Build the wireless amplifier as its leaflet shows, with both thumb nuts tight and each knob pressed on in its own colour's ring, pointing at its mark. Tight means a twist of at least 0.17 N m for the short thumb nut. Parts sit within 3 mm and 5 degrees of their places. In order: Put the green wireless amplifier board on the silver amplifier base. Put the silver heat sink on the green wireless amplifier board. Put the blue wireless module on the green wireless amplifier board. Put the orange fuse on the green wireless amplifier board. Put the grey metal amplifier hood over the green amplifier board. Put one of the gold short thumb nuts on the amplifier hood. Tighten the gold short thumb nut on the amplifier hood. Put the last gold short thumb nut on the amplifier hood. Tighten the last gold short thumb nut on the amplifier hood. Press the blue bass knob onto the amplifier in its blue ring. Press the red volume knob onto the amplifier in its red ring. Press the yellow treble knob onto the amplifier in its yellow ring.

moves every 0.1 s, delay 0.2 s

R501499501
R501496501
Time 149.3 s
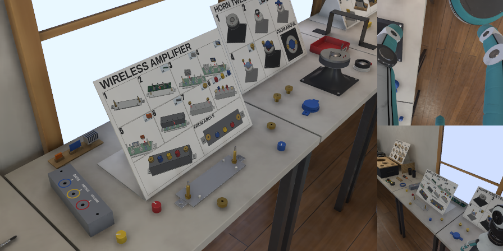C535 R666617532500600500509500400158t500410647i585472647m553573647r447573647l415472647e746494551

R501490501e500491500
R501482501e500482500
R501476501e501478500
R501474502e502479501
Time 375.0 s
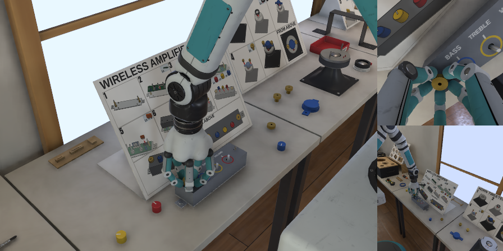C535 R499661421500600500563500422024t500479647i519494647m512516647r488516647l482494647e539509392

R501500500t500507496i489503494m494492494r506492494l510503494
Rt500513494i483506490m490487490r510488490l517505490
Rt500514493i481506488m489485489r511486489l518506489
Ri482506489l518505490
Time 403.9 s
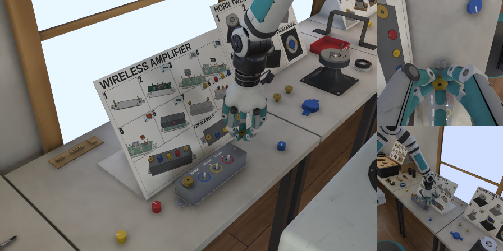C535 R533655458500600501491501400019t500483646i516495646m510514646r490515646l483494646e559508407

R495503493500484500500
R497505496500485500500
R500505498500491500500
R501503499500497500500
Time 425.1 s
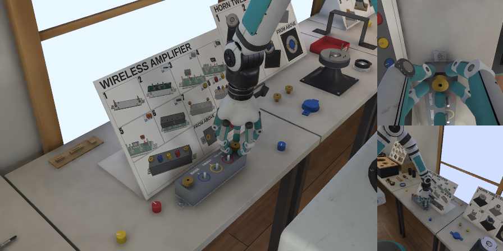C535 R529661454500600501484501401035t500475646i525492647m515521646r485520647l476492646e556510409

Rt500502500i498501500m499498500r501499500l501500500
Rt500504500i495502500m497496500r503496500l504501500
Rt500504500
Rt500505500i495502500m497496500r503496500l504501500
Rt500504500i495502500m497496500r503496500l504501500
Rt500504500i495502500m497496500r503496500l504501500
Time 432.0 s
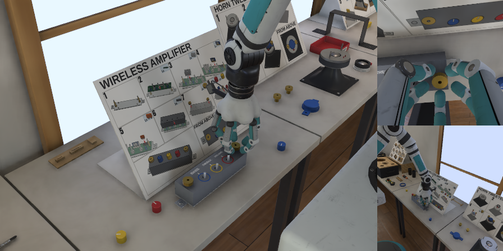C535 R529659454500600500597500478035t500475647i525492646m515521646r485520646l476492646e556510408

R501499499500449500500
R501500499500449500500
R501500500500448500500
R501499500500448500500
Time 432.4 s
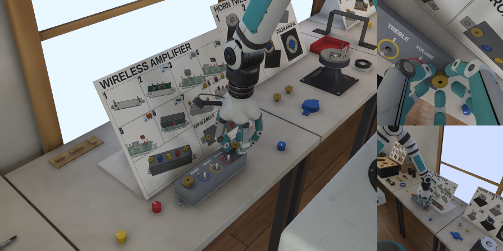C535 R529659454500600500585500553035t500475647i525492646m515521646r485520646l476492646e556510408

R501499500500449500500
R501499499500449500500
R501499499500449500500
R501499500500449500500
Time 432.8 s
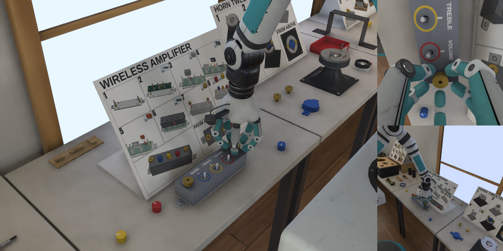C535 R530660454500600500511500599035t500475647i525492646m515521646r485520646l476492646e556510408

R501500500500449500500
R500500500500449500500
R500499500500449500500
R501499499501448500500
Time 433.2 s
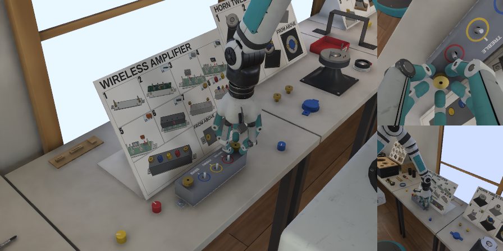C535 R529660454500600500438500578035t500475647i525492646m515521646r485520646l476492646e556510408

R501499500501448500500
R501499500500449499500
R501499499500449499500
R501499499500449500500
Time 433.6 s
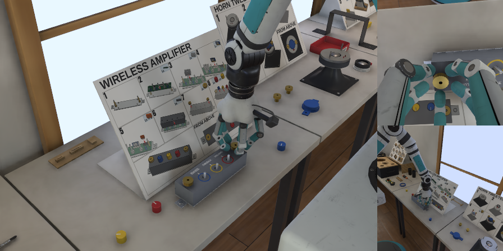C535 R529660454500600501401500510035t500475647i525492646m515521646r485520646l476492646e556510408

R501499499500449500500
R501499500500449500500
R501499500500449500500
R501499500500452500500
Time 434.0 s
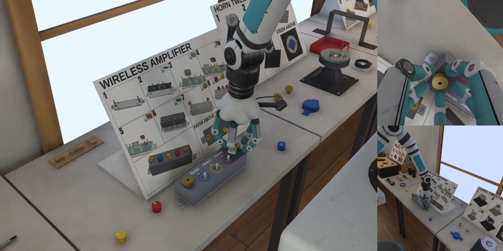C535 R529659454500600501423500437035t500475647i525492646m515521646r485520646l476492646e556510408

R501499499500461500500
R500500500500473500500
R500501500501487500500
R501502500
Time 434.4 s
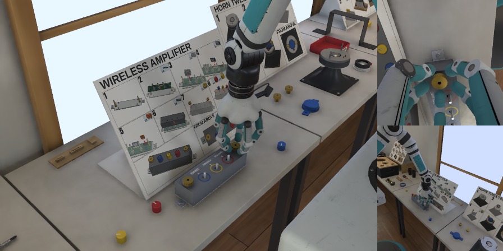C535 R529659454500600500473500404035t500475647i525492646m515521646r485520646l476492646e556510408

R501502499500500500500
R501502499
R501501500
hold
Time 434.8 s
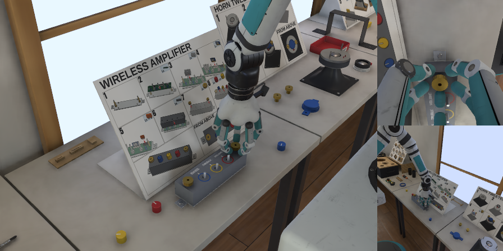C535 R529661454500600501484501401035t500475647i525492646m515521646r485520646l476492646e556510408

hold
Rt500504499i498501500m499499500r501498500l502501500
Rt500506499i496501500m497497500r503496500l504502500
Rt500506500i496501500
Rt500504500i495501500m497496500r503496500l504502500
Rt500504500i495501500m497496500r503496500l504501500
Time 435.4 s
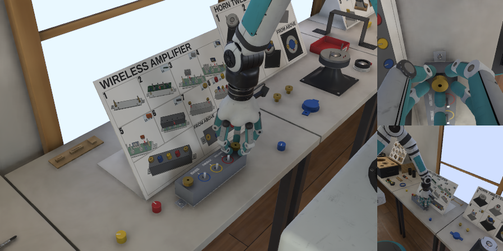C535 R529661454500600501484501401031t500478646i523493647m514520646r486519647l477492646e555511409

Rt500505500i495502500m497496500r501500500l505501500
Rt500500499i495502500m497496500r500500499l505501500
Rt500499499i497501500m500499500l501500500
Rt500506497i494502496m496494496r505492496l506502496
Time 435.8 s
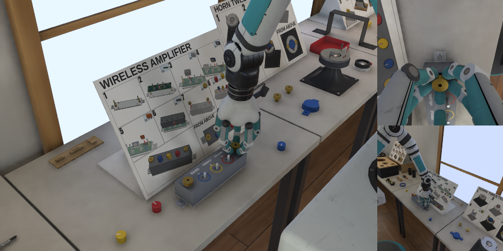C535 R529661454500600501484501401022t500482647i518494647m511516647r488516647l481494647e555510409

Rt500511495i488504492m492489492r510487492l513504492
Rt500515493i482506489m489484489r513483489l519506489
R501499499500503500500l518506490
R501499499500513501500i483505490l517506490
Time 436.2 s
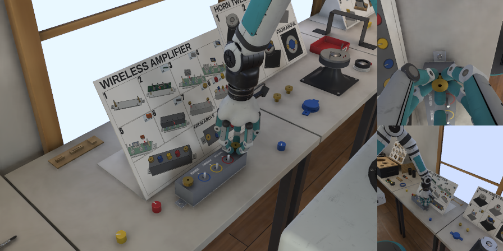C535 R529661454500600501484501401020t500483646i516495646m510515646r489515646l482494646e555511409

R501499499500526501500m489486490r511484490
R501499499500539500500
R501499499500548500500
R501499500500551500500
